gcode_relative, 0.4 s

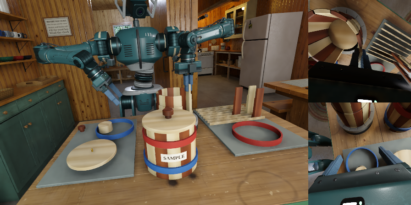R 441 -118 171, 0 55 -84, 100 1 0, 110. L 428 202 178, 0 0 -100, -22 97 0, 8. Base. Camera 1155 -17 372, -95 7 -32, 10 99 -8

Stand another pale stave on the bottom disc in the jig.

T2 G91 G1 X1.1 Y-0.4 Z-8.6 A0.0 B0.0 C0.0 S0.0
